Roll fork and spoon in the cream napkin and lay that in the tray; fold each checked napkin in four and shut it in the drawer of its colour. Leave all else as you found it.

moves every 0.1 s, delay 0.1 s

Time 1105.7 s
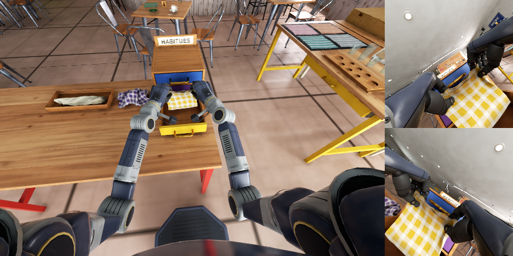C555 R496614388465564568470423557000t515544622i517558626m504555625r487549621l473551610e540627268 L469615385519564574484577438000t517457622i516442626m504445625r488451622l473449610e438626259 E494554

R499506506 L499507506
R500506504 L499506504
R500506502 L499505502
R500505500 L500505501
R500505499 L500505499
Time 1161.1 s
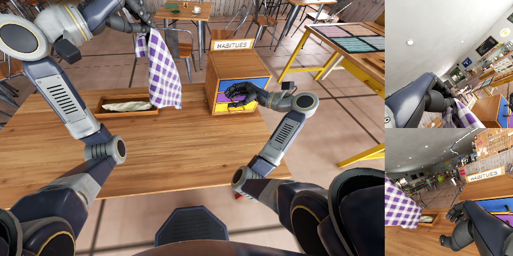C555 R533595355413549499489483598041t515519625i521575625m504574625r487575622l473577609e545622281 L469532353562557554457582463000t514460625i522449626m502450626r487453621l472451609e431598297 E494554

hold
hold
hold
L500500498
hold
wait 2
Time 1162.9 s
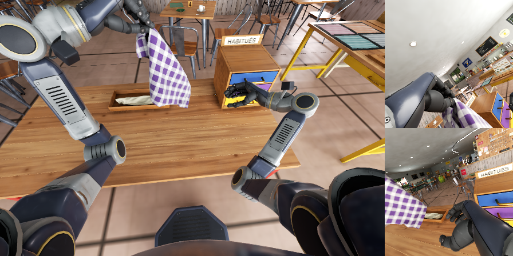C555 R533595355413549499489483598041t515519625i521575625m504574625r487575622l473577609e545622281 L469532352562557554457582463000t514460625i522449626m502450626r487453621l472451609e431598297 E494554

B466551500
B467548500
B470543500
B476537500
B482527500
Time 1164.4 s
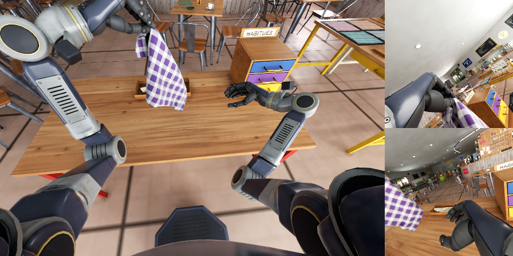C555 R533595355413549499489483598041t515519625i521575625m504574625r487575622l473577609e545622281 L469532353562557554457582463000t514460625i522449626m502450626r487453621l472451609e431598297 E494554

hold
hold
hold
hold
hold
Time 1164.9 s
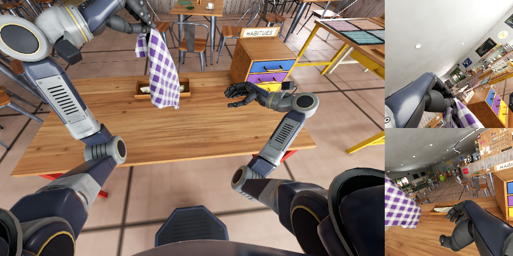C555 R533595355413549499489483598041t515519625i521575625m504574625r487575622l473577609e545622281 L469532353562557554457582463000t514460625i522449626m502450626r487453621l472451609e431598297 E494554

hold
hold
hold
hold
hold
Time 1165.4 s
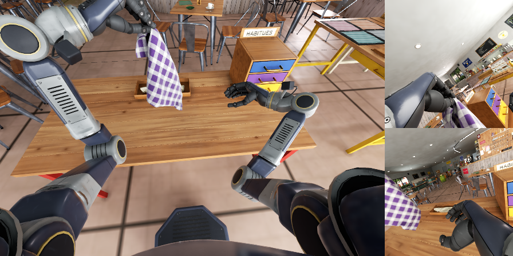C555 R533595355413549499489483598041t515519625i521575625m504574625r487575622l473577609e545622281 L469532353562557554457582463000t514460625i522449626m502450626r487453621l472451609e431598297 E494554

hold
hold
hold
hold
hold
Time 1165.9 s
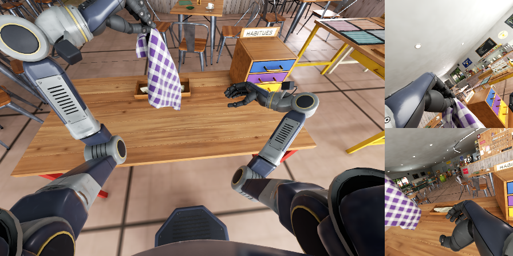C555 R533595355413549499489483598041t515519625i521575625m504574625r487575622l473577609e545622281 L469532353562557554457582463000t514460625i522449626m502450626r487453621l472451609e431598297 E494554

hold
hold
hold
hold
hold
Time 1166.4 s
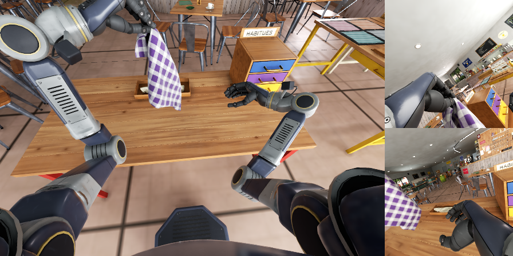C555 R533595355413549499489483598041t515519625i521575625m504574625r487575622l473577609e545622281 L469532353562557554457582463000t514460625i522449626m502450626r487453621l472451609e431598297 E494554

hold
hold
hold
hold
hold
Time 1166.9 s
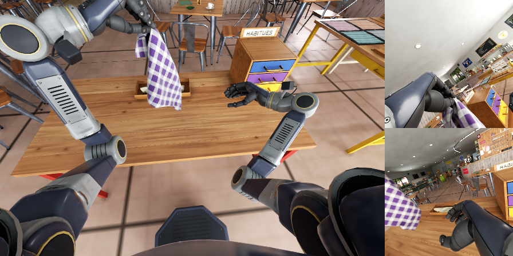C555 R533595355413549499489483598041t515519625i521575625m504574625r487575622l473577609e545622281 L469532353562557554457582463000t514460625i522449626m502450626r487453621l472451609e431598297 E494554

hold
hold
hold
hold
hold
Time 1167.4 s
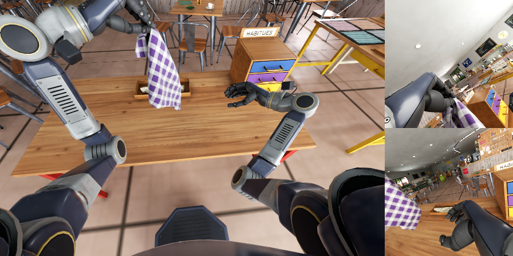C555 R533595355413549499489483598041t515519625i521575625m504574625r487575622l473577609e545622281 L469532353562557554457582463000t514460625i522449626m502450626r487453621l472451609e431598297 E494554

hold
hold
hold
hold
hold
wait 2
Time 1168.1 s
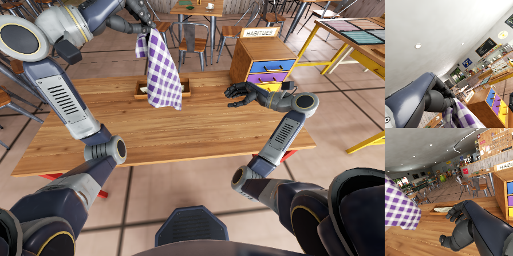C555 R533595355413549499489483598041t515519625i521575625m504574625r487575622l473577609e545622281 L469532353562557554457582463000t514460625i522449626m502450626r487453621l472451609e431598297 E494554

hold
hold
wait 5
R504500500500502501500t500501500i500499500 L501499499
R509501501500504502500 L503499500
R512502502500506503500 L504500501
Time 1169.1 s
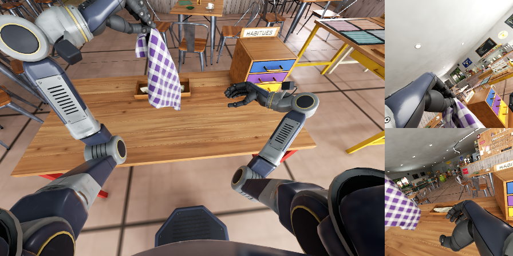C555 R534595355413549501491483598040t515519625i521574625m504574625r487575622l473577609e545622281 L470532353562557554457582463000t514460625i522449626m502450626r487453621l472451609e431598297 E494554

R513503503500507503500m500499500r500499500 L504500501
R515503504499507503500 L505499501
R517502504499508504500l500499500 L506499502
R517502504500509504500 L506499503
R518503505500509504500 L506500503
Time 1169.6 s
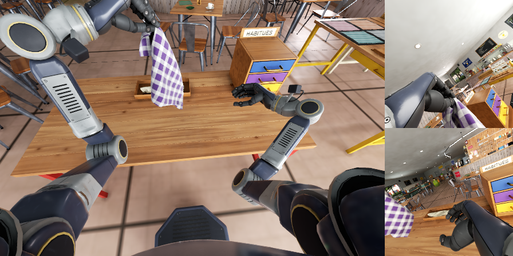C555 R542596358410543512506484599039t516519625i521574625m504574625r487574622l473576609e545624278 L472532355562557554457582463000t514460625i522449626m502450626r487453621l472451609e432598298 E494554

R518503505499509504500 L507499503
R518503505499509504500t500502500i500499500m500499500 L509499504
R517503505500510504500t500501500 L511499505
R516503504500510504500 L513500507
R514503503500510505500 L514500508
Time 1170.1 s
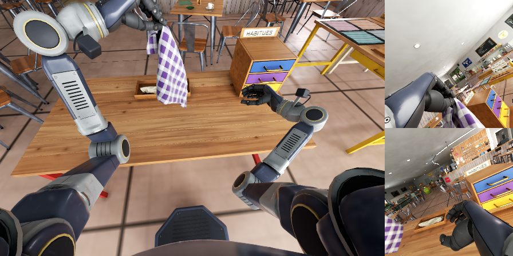C555 R552598362411536528524486596037t516520625i521573625m504573625r487574622l473576609e545625275 L477532358562557554456582463000t514460625i522449626m502450626r487453621l472451609e435597299 E494554

R514502503500510505500t499501500r500499500l500499500 L516500508
R511502502499510504500 L517499509
R509502501499510504500 L518499510
R506501500500509503500 L519499511
R503501500500509503500i500499500 L520499511
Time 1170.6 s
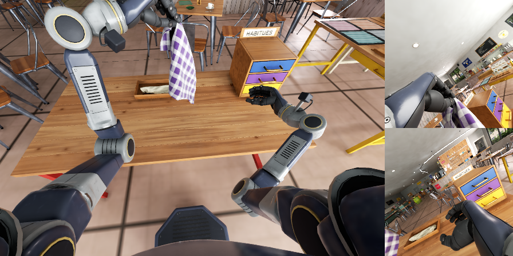C555 R559600365415529544543490590036t515521625i521573625m504573625r487573622l473575609e544627269 L487532364562558554456582462000t514460625i522449626m502450626r487453621l472451609e439595300 E494554

R500501499500509504500 L519499511
R498500497500509504500 L519499511
R496500497500510503500 L519499511
R495501497500510503500 L520499511
R494500497501510503500 L519500511
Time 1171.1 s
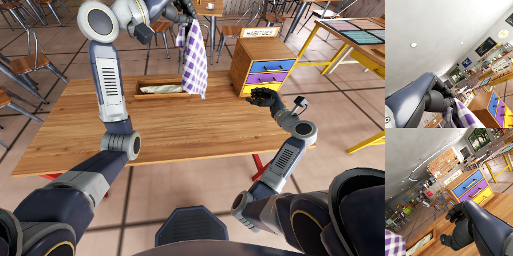C555 R558600365422524558558493581036t515521625i521572625m504573625r487573622l473575609e543629257 L498532371562558554456582463000t514460625i522449626m502450626r487453621l472451609e445592302 E494554

R493500497501511503500m500499500r500499500l500499500 L518500510
R492501497501511503500 L517499509
R491500497501511503500 L516499508
R491500497501511503500 L514499508
R490500497502511502500 L513500508
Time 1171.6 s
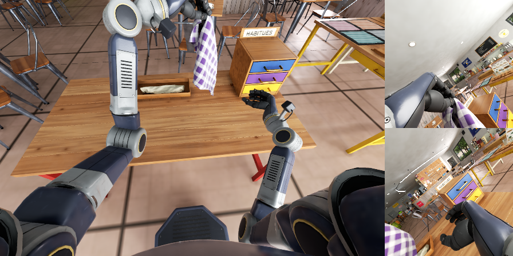C555 R555600365435520573574496567035t515521625i521572625m504572625r487572622l473574609e547630243 L507532377562558554456582463000t514460625i522449626m502450626r487453621l472451609e449589304 E494554

R490500497502510502500 L511499506
R490500496502510503500t500501500 L509499504
R490500496502510503500 L507499503
R490500497501509502500 L506499503
R491500498501508502500 L505499503
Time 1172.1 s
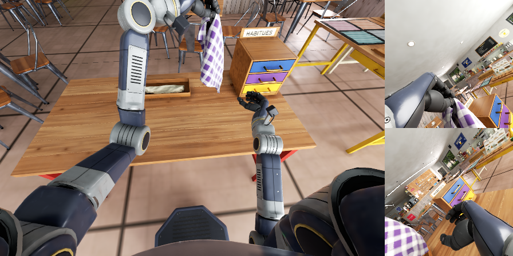C555 R550601364449514585585498552035t515522625i521572625m504572625r487572622l473574609e551629236 L513532381562557554456582463000t514460625i522449626m502450626r487453621l472451609e452587304 E494554

R492500498501508502500 L505499502
R493500498501508502500 L505500502
R494499497502507502500i500499500 L504500501
R495499498502505501500 L503499500
R496500498501504501500 L502499500
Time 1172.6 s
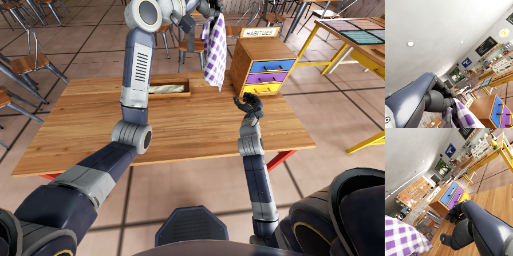C555 R547601363460511591592500540034t515522625i521572625m504572625r487572622l473574609e552629236 L516532382562557554456582463000t514460625i522449626m502450626r487453621l472451609e453586305 E494554

hold
hold
hold
hold
hold
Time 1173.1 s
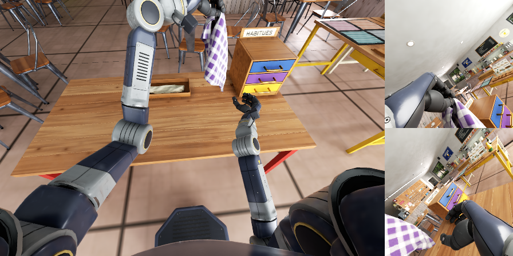C555 R546601363463510592593500538034t515522625i521571625m504572625r487572622l473574609e552629236 L516532383562557554456582463000t514460625i522449626m502450626r487453621l472451609e453586305 E494554

R499498499 L498499498
hold
hold
hold
hold
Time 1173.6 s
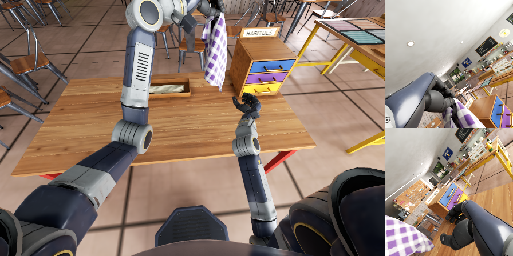C555 R546600363463510592593500538034t515522625i521571625m504572625r487572622l473574609e552629236 L516532383562557554457582463000t514460625i522449626m502450626r487453621l472451609e453586305 E494554

hold
hold
hold
hold
hold
hold
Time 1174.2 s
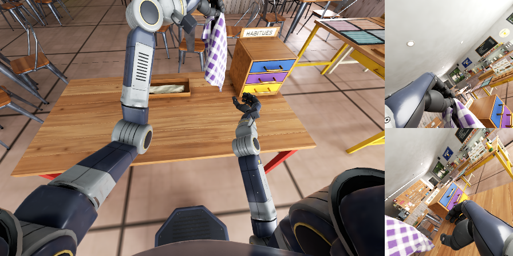C555 R546600363463510592593500538034t515522625i521571625m504572625r487572622l473574609e552629236 L516532383562557554457582463000t514460625i522449626m502450626r487453621l472451609e453586305 E494554

hold
hold
hold
hold
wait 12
R494501500500502500500t500499500i500501500m500501500
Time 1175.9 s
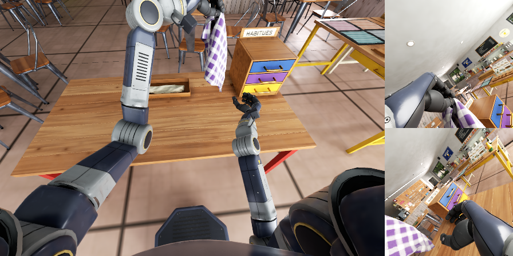C555 R546600363463510592593500538034t515522625i521571625m504572625r487572622l473574609e552629236 L516532383562557554457582463000t514460625i522449626m502450626r487453621l472451609e453586305 E494554

R488502501500504500500i500502500r500501500l500501500
R484502501500506500500 L499499499
R482503501500507500500t500498500i500502500m500502500r500502500l500502500
R480503502500507500500
R480503503500507500500i500501500r500502500
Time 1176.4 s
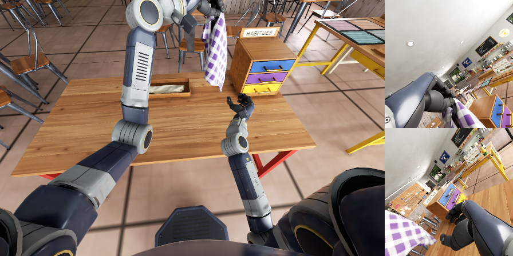C555 R540602364472510595596500529038t515521625i521573625m504573625r487574622l473576609e551630242 L516532383562557554457582463000t514460625i522449626m502450626r487453621l472451609e453586305 E494554

R481503503500507500500i500501500
R483503504500506500500t500498500i500501500m500501500r500502500l499502500
R487502505500504500500i500501500
R491501505500503500500
R495500506
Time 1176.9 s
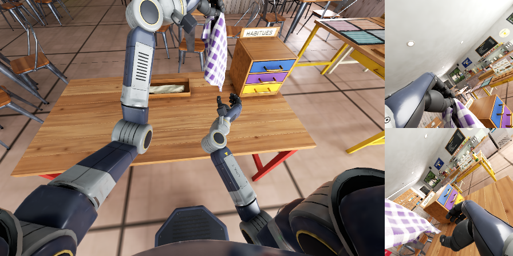C555 R531604367482510598598500518041t515518625i521575625m504575625r487576622l472578609e547630250 L516532383562557554457582463000t514460625i522449626m502450626r487453621l472451609e453586305 E494554

R498500509
R499501511
R499500512
R498500513
R498499512
